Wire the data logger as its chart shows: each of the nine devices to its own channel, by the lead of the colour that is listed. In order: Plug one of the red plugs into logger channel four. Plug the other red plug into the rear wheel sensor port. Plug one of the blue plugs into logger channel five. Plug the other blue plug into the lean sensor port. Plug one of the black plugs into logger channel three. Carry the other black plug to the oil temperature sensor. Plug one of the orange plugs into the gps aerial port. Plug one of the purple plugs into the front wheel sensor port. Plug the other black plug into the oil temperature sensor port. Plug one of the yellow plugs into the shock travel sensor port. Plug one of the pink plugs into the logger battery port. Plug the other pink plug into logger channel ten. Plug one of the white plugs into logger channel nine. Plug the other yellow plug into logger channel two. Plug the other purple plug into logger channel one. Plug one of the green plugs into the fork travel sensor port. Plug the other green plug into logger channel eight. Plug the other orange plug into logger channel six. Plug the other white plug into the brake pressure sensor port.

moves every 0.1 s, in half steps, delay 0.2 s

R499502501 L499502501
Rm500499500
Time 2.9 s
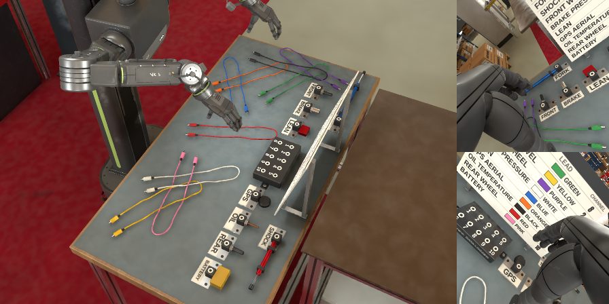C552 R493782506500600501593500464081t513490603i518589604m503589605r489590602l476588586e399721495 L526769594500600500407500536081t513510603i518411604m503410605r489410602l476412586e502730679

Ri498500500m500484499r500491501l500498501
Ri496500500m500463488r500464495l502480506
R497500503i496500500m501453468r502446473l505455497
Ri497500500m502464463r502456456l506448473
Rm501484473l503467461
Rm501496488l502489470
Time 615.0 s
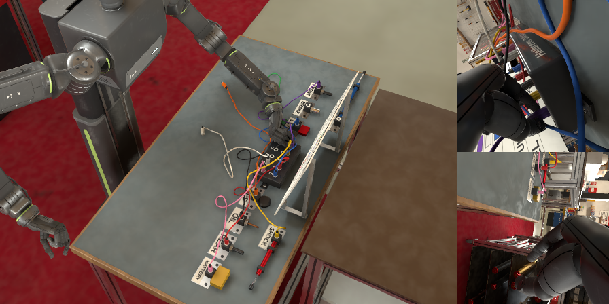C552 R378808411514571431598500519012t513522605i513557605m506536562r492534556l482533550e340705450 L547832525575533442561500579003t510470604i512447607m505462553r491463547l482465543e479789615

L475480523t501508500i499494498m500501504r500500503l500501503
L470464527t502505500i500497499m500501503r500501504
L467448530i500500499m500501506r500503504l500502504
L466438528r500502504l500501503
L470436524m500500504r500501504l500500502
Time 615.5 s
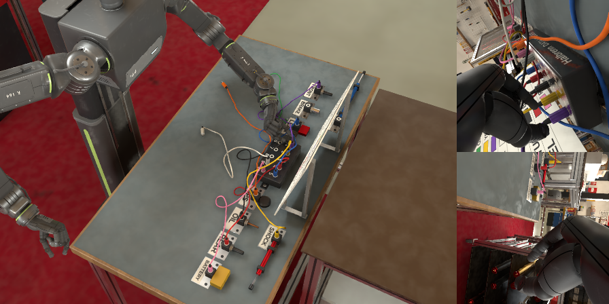C552 R378808411514571431598500519012t513522605i513557605m506536562r492534556l482533550e340704451 L542824530575533442561499579011t512477604i512443606m505464557r491465551l482466546e478784625

L479456516i500501500l501500501
L490480507m500500502l501500501
Ll500500501
Ll500500501
Ll500500501
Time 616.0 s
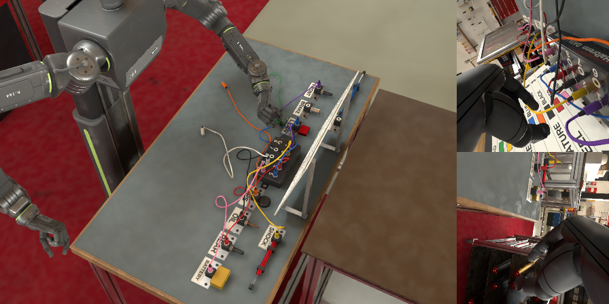C552 R378808411514571431598500519012t513522605i513557605m506536562r492534556l482533550e340704450 L538815533575533442561499579010t512477604i513444605m505464562r491466555l482467549e480777634

L499510501
R500516503e500510500 L499518501e494516497
R500532503e500524500 L499532501e496530499
R500544500e500538500 L500544503e497540500
R500544500e500538500 L501544501e500538500
R499532501 L501534501
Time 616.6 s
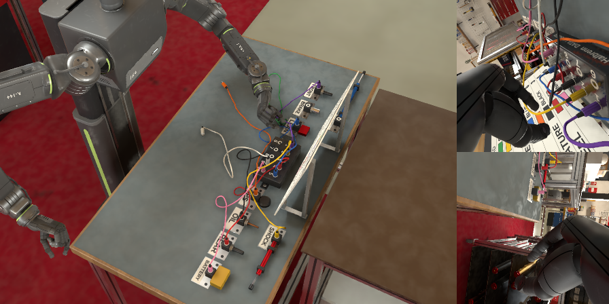C552 R378809411513571431598500519012t513522605i513557605m506536562r492534556l482533550e340706450 L538816533575533442562500579010t512477604i513444605m505464562r491466555l482467550e479780634

hold
hold
L499508501
hold
hold
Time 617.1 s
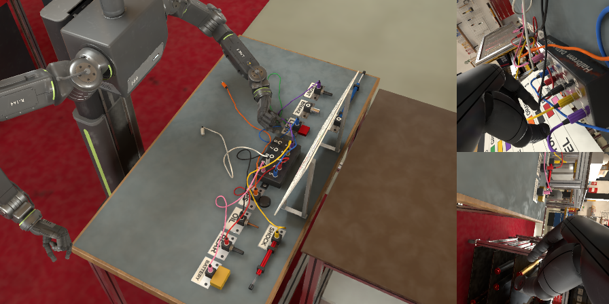C552 R378814411513571431598500519012t513522605i513557605m506536562r492534556l482533550e340711450 L538821533575533442562500579010t512477604i513444605m505464562r491466555l482467550e479785634

L499500507t500501500
L496494513500498503500
L494486525504494507500
L491480531508492511500
L494478534511488517500
L496482533513484521500
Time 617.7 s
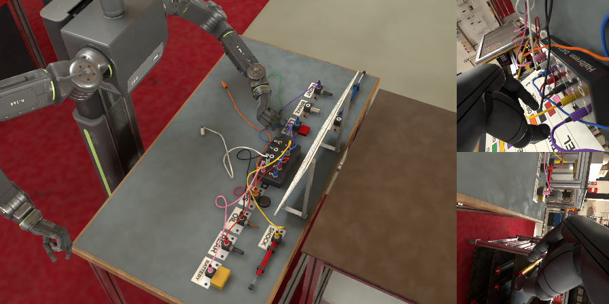C552 R378815411514571431598500519012t513522605i513557605m506536562r492534556l482533550e340711450 L537820535575534443561500580011t512478604i513444605m505464562r491466555l482467550e480782636

L499488533514482525500
L503492537516480527500
L506498542517478528500
L506500542517476531500
L504502541517476534500
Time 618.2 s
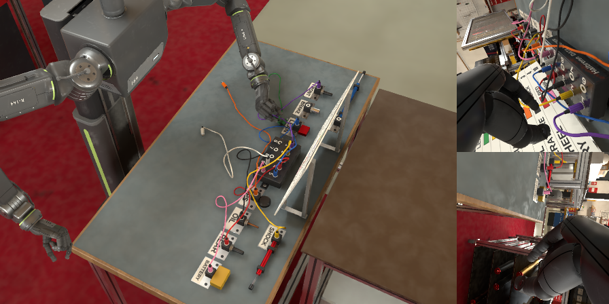C552 R378814411513571431598500519012t513522605i513557605m506536562r492534556l482533550e340711450 L536815541574550455551501586011t512478604i513444605m505464562r491466555l482467550e497756642

L507502538517476534500
L508504537515476535500
L510506533513476535500
L511508531511476537500
L511510531511476537500e518448482
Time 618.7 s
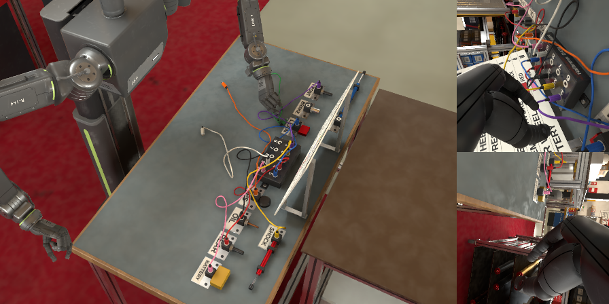C552 R378814411513571431598500519012t513522605i513557605m506536562r492534556l482533550e340711450 L538814551564574478532501595011t512478604i513444605m505464562r491466555l482467550e505737641

Re499502501 L513510530510476535500
L513510530508476537500e517456477
L513512530506476537500e511468483
L516512530506476537500e509478489
Re500502503 L516516527503474537500e504492493
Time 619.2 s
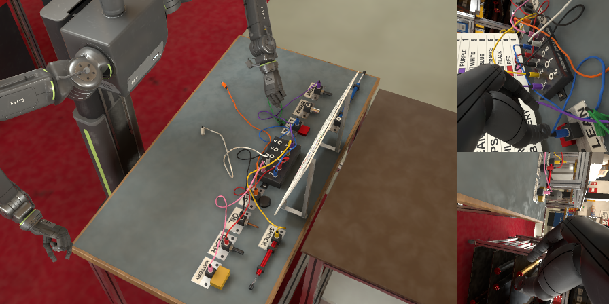C552 R378814411514571431598500519012t513522605i513557605m506536562r492534556l482533550e340711450 L540815558544590493515500599011t512478604i513444605m505464562r491466555l482467550e508727637

L516518530501474538500e500504500
L516524530500476537500
L516526530497476537500
L514532525496478533500e490546513
L516532521496482527500
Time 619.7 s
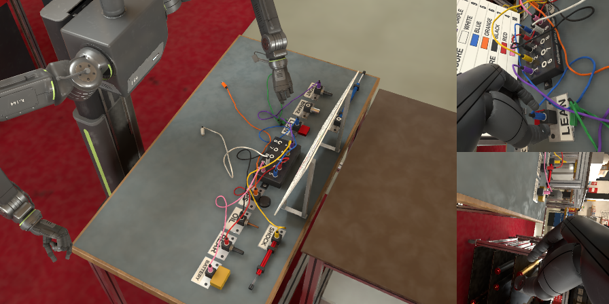C552 R378814411513571431598500519012t513522605i513557605m506536562r492534556l482533550e340711450 L543818564521598501498499600011t512478604i513444605m505464562r491466555l482467550e508727637

L514534514496486521500
L511532509e500532497
R500508500 L507530504499496507500
L501522501
hold
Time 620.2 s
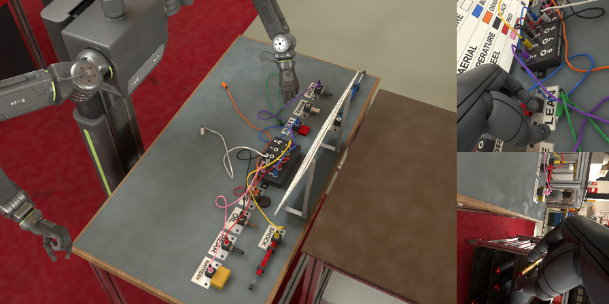C552 R378814411513571431598500519012t513522605i513557605m506536562r492534556l482533550e340711451 L546823568501600500485500599011t512478604i513444605m505464562r491466555l482467550e508736638

hold
L499508501
hold
L499508499500498500500t500498500i500503500
L497506492t501494499i501507499m500499499r500500499l500500499
L492506483500492500500t500499500i500501500m500499501r500500501l500500501e504498496
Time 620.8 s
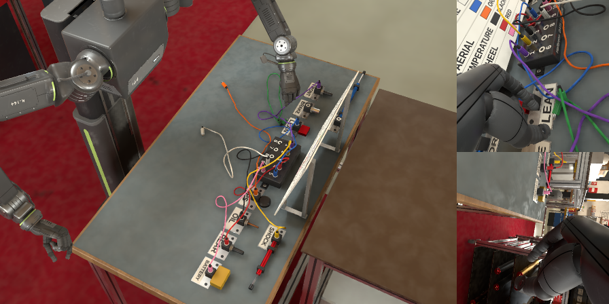C552 R378814411513571431598500519012t513522605i513557605m506536562r492534556l482533550e340711451 L546825568500600500484500599011t512477604i513445605m505464562r491466555l482467550e508737637

L487508473501482499500
L484510470501470499500r500500501l500500501e513484484
L483510472500466500500e513482484
L480510472497464500500
L482510476497462500500
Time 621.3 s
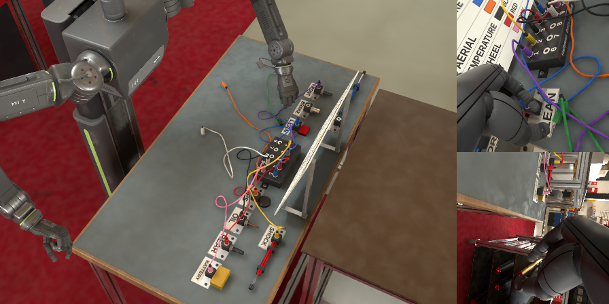C552 R378815411513571431598500519012t513522605i513557605m506536562r492534556l482533550e340711452 L544826563500600501470499595009t512476604i513446605m506463563r491466556l482467550e510735635

L486510480497458500500
L492512486499456499500
L492510486499456499500
L493516484500458497500
L492518483499458499500
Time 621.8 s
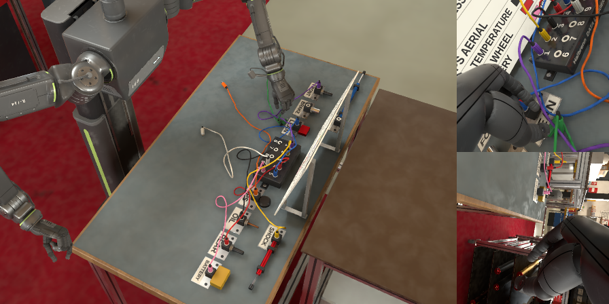C552 R378814411513571431598500519012t513522605i513557605m506536562r492534556l482533550e340712452 L541827559499600500445499584009t512476604i513446605m506463563r491466556l482467550e508741637

L489526480499460499500
L489532480499464499500
L490538482
L494542489
L497544497
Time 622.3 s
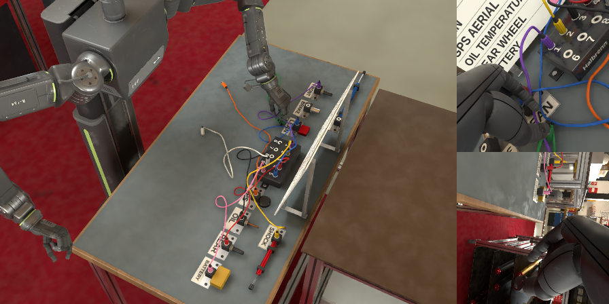C552 R378815411513571431598500519012t513522605i513557605m506536562r492534556l482533550e340712452 L539831555500600500423500563009t512476604i513446605m506463563r491466556l482467550e508750633

L501542507
L506534517
L507524521
L508516523
L507512518
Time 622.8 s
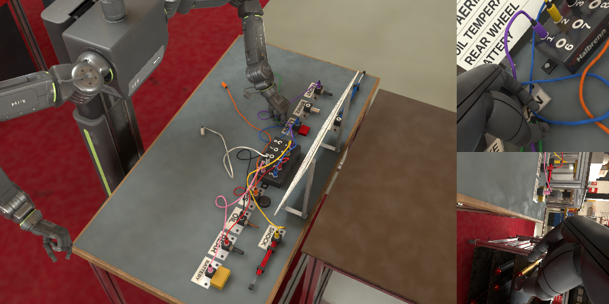C552 R378815411513571431598500519012t513522605i513557605m506536562r492534556l482533550e340712452 L539837555500600500422500563009t512476604i513446605m506463563r491466556l482467550e508753632

L506510514
L504510510
hold
hold
hold
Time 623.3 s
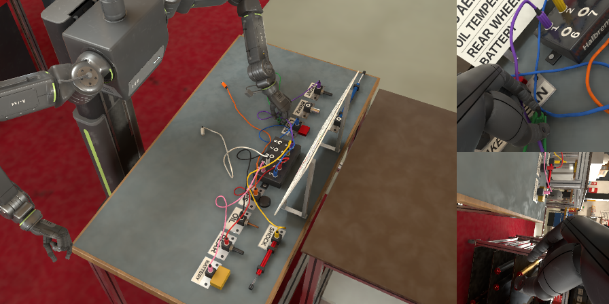C552 R378815411513571431598500519012t513522605i513557605m506536562r492534556l482533550e340712452 L541838559500600500422500563009t512476604i513446605m506463563r491466556l482467550e507753634

hold
L500508500t500497500i500503500
Lt500495500i500505500
Lt500495500i500506500
Lt500495500i501506500
Lt500498499i500503499
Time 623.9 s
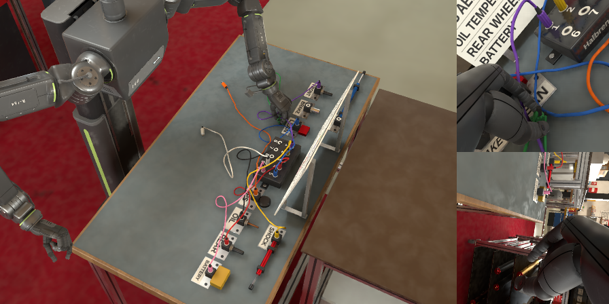C552 R378815411513571431598500519012t513522605i513557605m506536562r492534556l482533550e340712452 L541839558500600500422500563004t513473605i513449606m505463563r491466556l482467550e507753633

Lt501492498i502509497m500500498r500500498l501500498
Lm500500497
Li501508498r500500497
Lm500500497l500500498
Lm500500497r500500498l500500498
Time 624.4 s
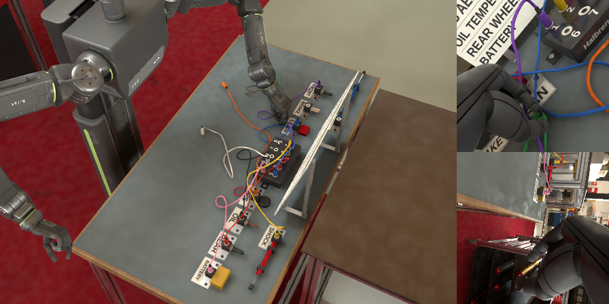C552 R378815411513571431598500519012t513522605i513557605m506536562r492534556l482533550e340712452 L541839558500600500422500563003t513472605i514451606m506463560r491466554l482467549e507753633

Lr500500498l500500498
Lm500500498
Lt501494498i501505498m500501500
Lt500499499i500499499m500500502r500500502l500500501
Lt500502500i500496500r500500502l500501502
Li499496500m500500502
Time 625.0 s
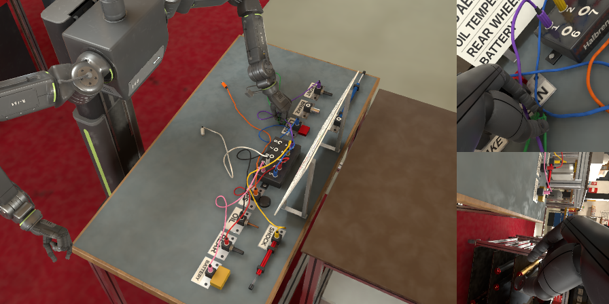C552 R378815411513571431598500519012t513522605i513557605m506536562r492534556l482533550e340712452 L541839558500600500422500563003t513473605i513451606m506463557r492466551l482467546e507753633

Li499496500m500500502r500500502l500500501
Li500498500l500500501
L500510503m500500502
L501512504t500496500i500503500r500500501l500500502
L501512504t500494500i500505500
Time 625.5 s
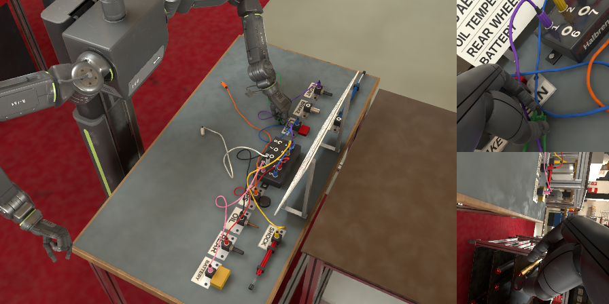C552 R378815411513571431598500519012t513522605i513557605m506536562r492534556l482533550e340712452 L541839558500600500422500563007t512474605i513447605m506463561r492467554l482468549e507753633

Lt500494500i500506500
Lt500497499i500503499
Lt501491497i502509497m500500499r500499499l501499499
Lt501490497i502510497m500500497r500500498l501500498
Lr500500497
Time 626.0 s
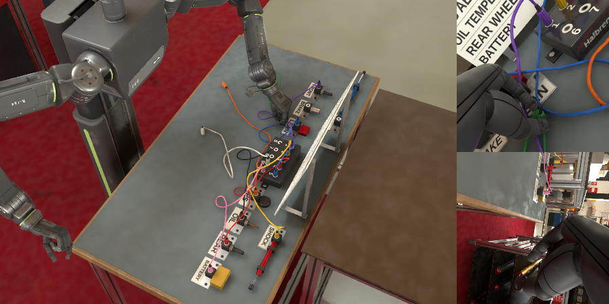C552 R378815411513571431598500519012t513522605i513557605m506536562r492534556l482533550e340712452 L541839559500600500422500563003t512472605i513449606m506463562r492467555l482467550e507753633

Lm500500497l500500498
Lm500500497r500500498l500500498
hold
Lm500500498r500499498l500500498
hold
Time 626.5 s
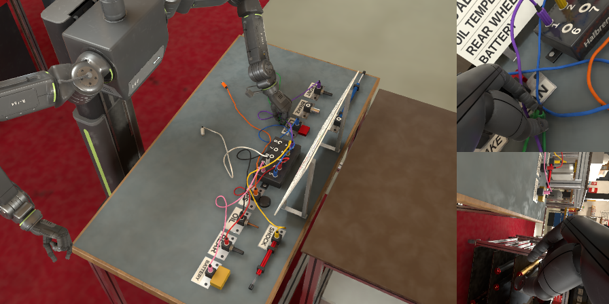C552 R378815411513571431598500519012t513522605i513557605m506536562r492534556l482533550e340712452 L541839559500600500422500563002t513471605i514450606m506463557r492466552l482467547e507753633

Re501498493 Le501494493
L496502496t501490497r500499499l500499499
L490492490m500500499r500499499
L487476482
L486456475r500500499
L489432475499498501500
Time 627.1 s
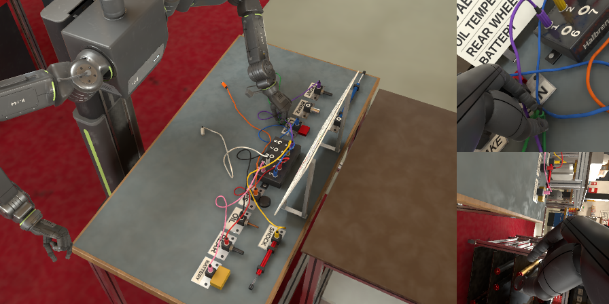C552 R378815411514571431598500519012t513522605i513557605m506536562r492534556l482533550e340711451 L541838558500600500422500563002t512471605i514450606m506463556r492465550l482466545e508752633

L497416477497496503500
L514416489493486507500
L531426500487474510500
L540446509483464511500
L541462510482460510500
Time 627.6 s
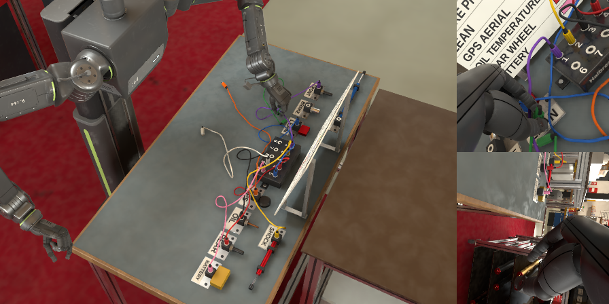C552 R378815411513571431598500519012t513522605i513557605m506536562r492534556l482533550e340711451 L541821553498600497419500558002t512471605i514450606m506463555r492465549l482466545e508745635

L540474511480458508500e497488506
L538480513480456508500
L540484514480456506500
L537488514482456504500
L537492514480458503500
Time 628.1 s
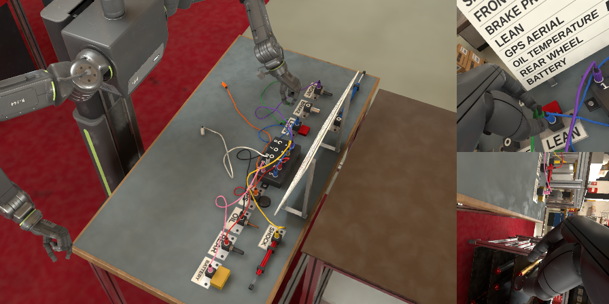C552 R378815411513571431598500519012t513522605i513557605m506536562r492534556l482533550e340711451 L549812555494598482405500531002t512471605i514450606m506463555r492465549l482466545e507743637

L535494513480456503500
L535498513480456500500
L535500510482456499500
L535502510480458497500
L534506511482456496500
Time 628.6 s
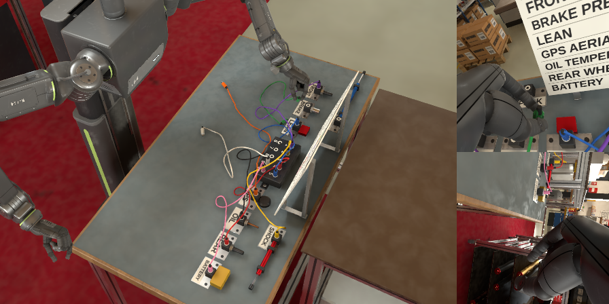C552 R378815411513571431598500519012t513522605i513557605m506536562r492534556l482533550e340711451 L557809557499595468400500501002t512471605i514450606m506463555r492465549l482466545e506744638

L535506510482456496500
L535508510483456494500e510512484
L538510507482456493500
L537514506483456491500
L537516506484456490500
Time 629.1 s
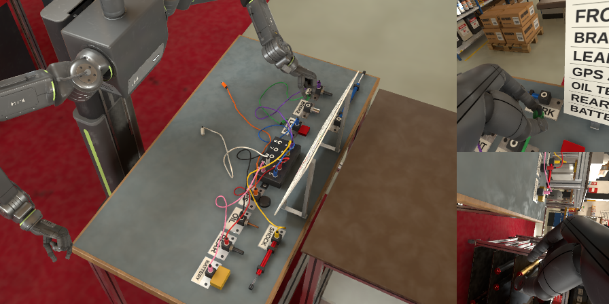C552 R378815411513571431598500519012t513522605i513557605m506536562r492534556l482533550e340711451 L566808559516588456406500466002t512471605i514450606m506463555r492465549l482466545e508747635

L538518504484456490500
L540522506486456489500
L541526507484456487500
L544534507486456486500
L549540507487458484500e514534446
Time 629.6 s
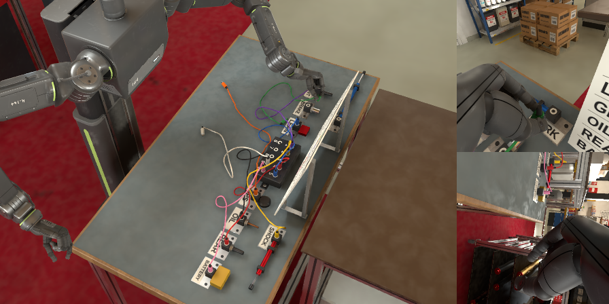C552 R378815411513571431598500519012t513522605i513557605m506536562r492534556l482533550e340711451 L575811560537581454423500437002t512471605i514450606m506463555r492465549l482466545e510753628

L558544502490462487500
L562554500492468489500
L558562496496478493500
L545564494
L528554494
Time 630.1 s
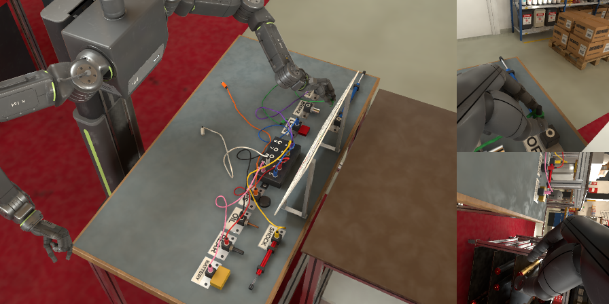C552 R378815411513571431598500519012t513522605i513557605m506536562r492534556l482533550e340712451 L588820560556573461443499418002t512471605i514450606m506463555r492465549l482466545e513762614

L516540496e493528470
hold
hold
hold
hold
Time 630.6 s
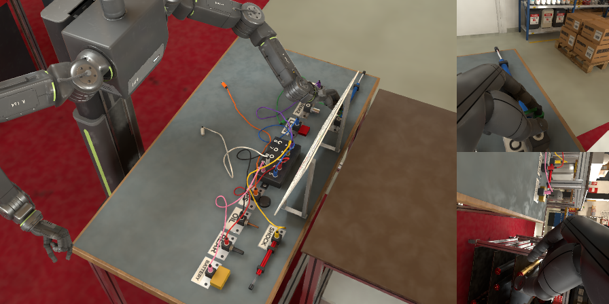C552 R378815411513571431598500519012t513522605i513557605m506536562r492534556l482533550e340712451 L594829559558572463446500416002t512471605i514450606m506463555r492465549l482466545e512767607

hold
hold
hold
L500498503
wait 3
L499504499
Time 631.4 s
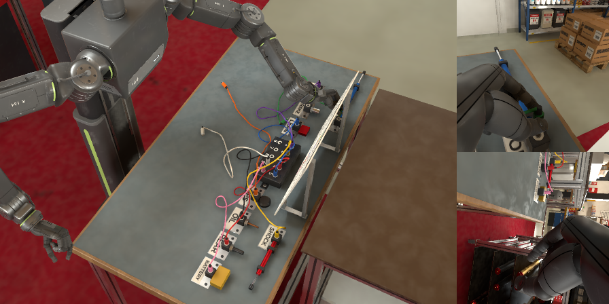C552 R378815411513571431598500519012t513522605i513557605m506536562r492534556l482533550e340712451 L594829559558572463446500416002t512471605i514450606m506463555r492465549l482466545e512767607

L499508496
L499510493
L499510496
hold
hold
hold
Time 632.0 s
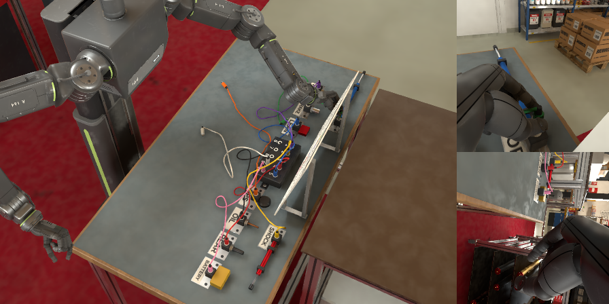C552 R378815411513571431598500519012t513522605i513557605m506536562r492534556l482533550e340712451 L594830558558572463446500416002t512471605i514450606m506463555r492465549l482466545e512768606

L500504503
L500506503
L500508503
L500508500
L497508500e493510499
L497510500
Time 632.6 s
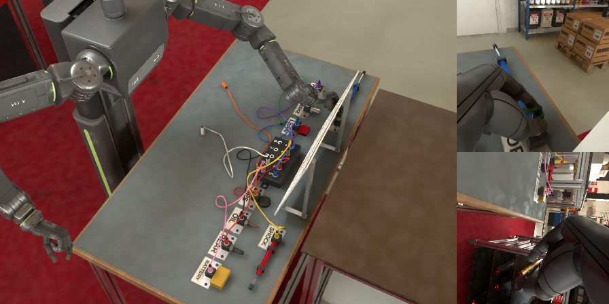C552 R378815411513571431598500519012t513522605i513557605m506536562r492534556l482533550e340712451 L594831558558572463446500416002t512471605i514450606m506463555r492465549l482466545e512769605

hold
hold
hold
L499506501t501488496i501511496
L499508501t502482494i502518493
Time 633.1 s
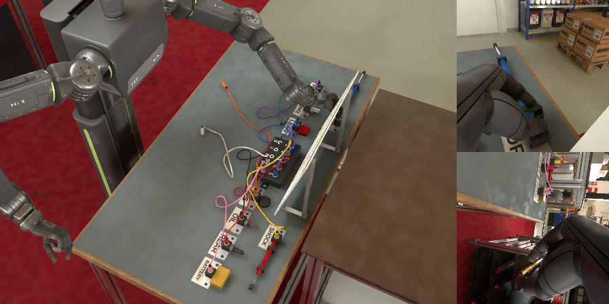C552 R378815411513571431598500519012t513522605i513557605m506536562r492534556l482533550e340712450 L593831558558572463446500416002t512471605i514450606m506463555r492465549l482466545e511770605

L499512501t503477491i504522490m500500499r500499499l500499499
L500518500
L499520499i504522490m500499498r500499498l500499499
L499524499l500500499
L497524500
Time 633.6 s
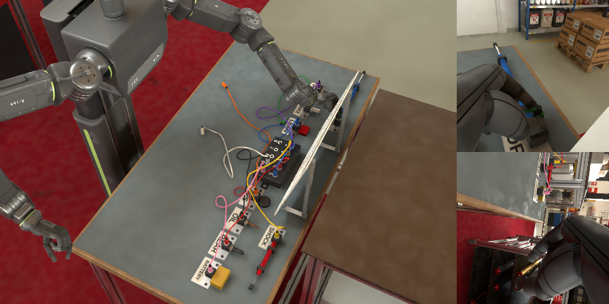C552 R378815411514571431598500519012t513522605i513557605m506536562r492534556l482533550e340711451 L594832558558572463446500416001t513470605i513451606m506463554r492464548l482465544e511770604

L497524500
hold
hold
hold
L499508501t500488496i501512496
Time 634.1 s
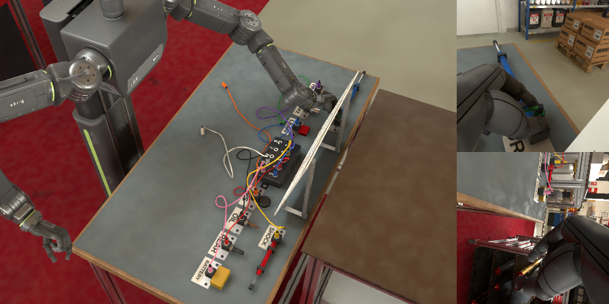C552 R378815411514571431598500519012t513522605i513557605m506536562r492534556l482533550e340712450 L593834558559572463446501416001t514470605i515451606m506462553r492464547l482465543e510771604

L497502503t499500500i500501500
Lt500501500i500499500
L499502501t500502500i500499500
L497494503t500502499i500499499
L494490506t500503499i500498499
L490472510t500506500i499495499m500501503r500502502l500500501
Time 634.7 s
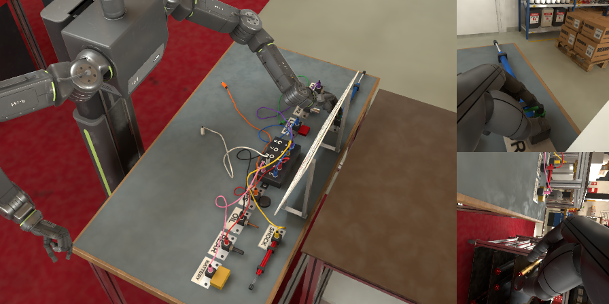C552 R378815411513571431598500519012t513522605i513557605m506536562r492534556l482533550e340711451 L593833558558572463446500416004t514472605i515448606m506462553r492464547l482465543e510771605

L483462514t499505500i498496499m500500505r500503503l501502505
L476448521t499503500i498498500r500501505l500501503
L469434525m499500505r500500503
L460422528m499501504r500500502l500500501
L453420530m500500502r500500502
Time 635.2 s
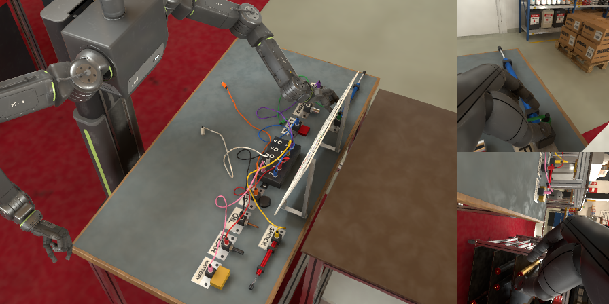C552 R378815411513571431598500519012t513522605i513557605m506536562r492534556l482533550e340712450 L589826560558572463446500416012t513477604i513444605m506462558r492466551l482467546e510767614

L463444523m500500502
L479472513r500500502l500500501
Ll500500501e503488508
Lr500500502l500500503
hold
